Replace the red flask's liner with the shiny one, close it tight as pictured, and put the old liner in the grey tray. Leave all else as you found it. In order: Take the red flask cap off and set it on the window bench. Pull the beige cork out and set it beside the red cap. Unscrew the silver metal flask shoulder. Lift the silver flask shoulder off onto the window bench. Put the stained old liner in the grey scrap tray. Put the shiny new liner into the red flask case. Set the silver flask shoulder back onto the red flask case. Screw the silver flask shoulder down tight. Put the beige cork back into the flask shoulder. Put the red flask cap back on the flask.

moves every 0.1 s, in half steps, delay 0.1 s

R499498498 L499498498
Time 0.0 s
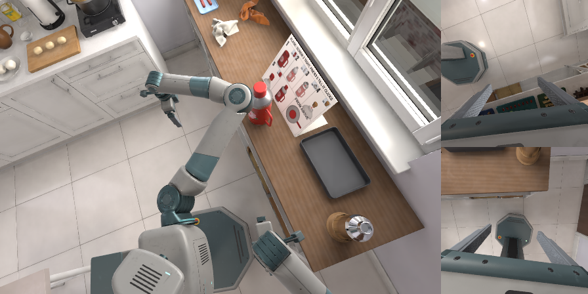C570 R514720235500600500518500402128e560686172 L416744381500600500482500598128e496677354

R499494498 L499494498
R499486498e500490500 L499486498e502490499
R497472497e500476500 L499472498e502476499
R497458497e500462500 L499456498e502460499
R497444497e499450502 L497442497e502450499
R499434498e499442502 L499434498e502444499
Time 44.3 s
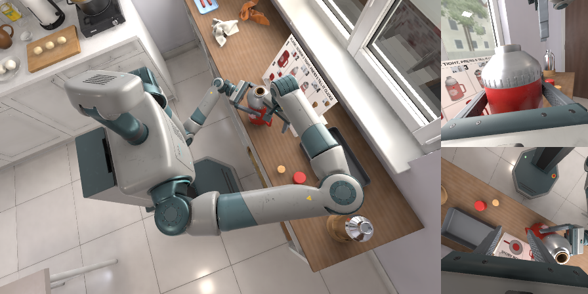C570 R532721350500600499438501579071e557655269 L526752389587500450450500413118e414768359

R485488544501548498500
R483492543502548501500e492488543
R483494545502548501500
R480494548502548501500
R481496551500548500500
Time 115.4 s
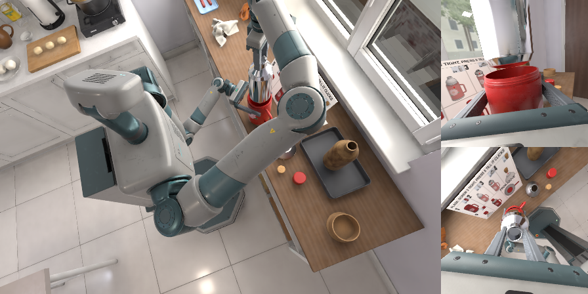C570 R518681394500600500451500413043e535623311 L526752390587500450450500413118e414767359

R497512495
R499512498
R499512498
R499512498e500502500
R499510498
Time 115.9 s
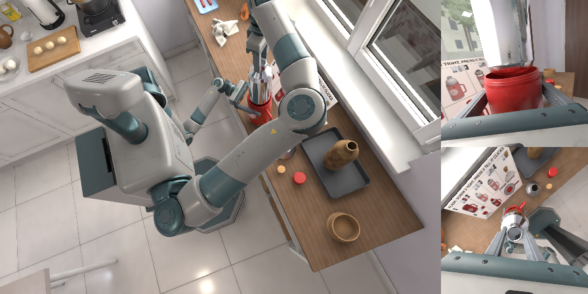C570 R518684394500600500451500413043e536625311 L526752390587500450450500413118e414767359

R499510498
R497510495
R497512495
R497512495
R499510498
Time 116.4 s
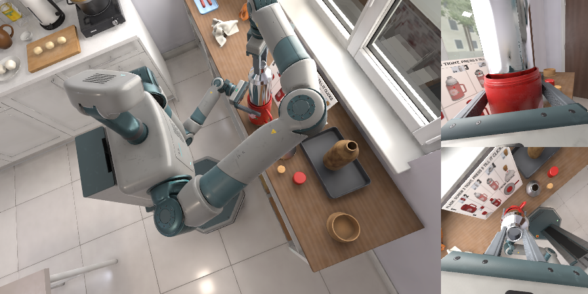C570 R518687394500600500451500413043e536626311 L526752390587500450450500413118e414768359

R499510498
R499510498
R499510498
R499510498
R499508498
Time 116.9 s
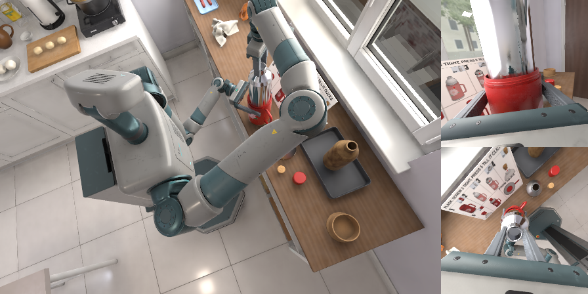C570 R518690394500600500451500413043e537627311 L526752390587500450450500413118e414768359

hold
hold
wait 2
R499504498
R499516498
R499528496
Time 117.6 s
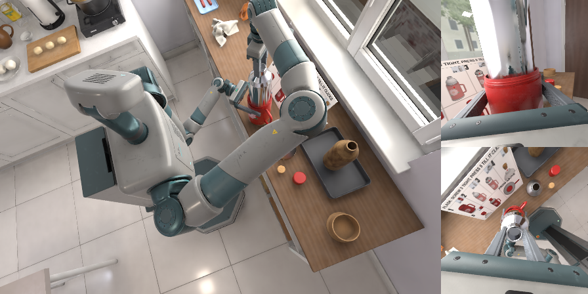C570 R518692394500600500451500413043e537628311 L526752390587500450450500413118e414768359

R499536496
R499542496
R499546498
R499550498
R498550499
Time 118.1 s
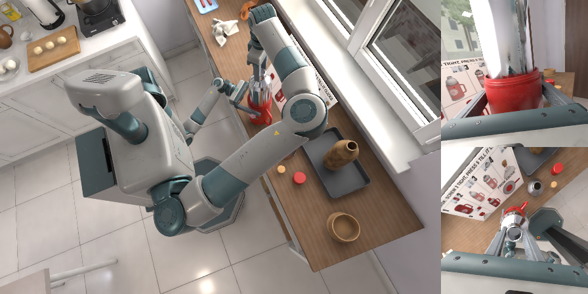C570 R518701394500600500451500413043e539634312 L526752390587500450450500413118e414768359

R498550499
R499550498
R499548498
R497550495
R497552495
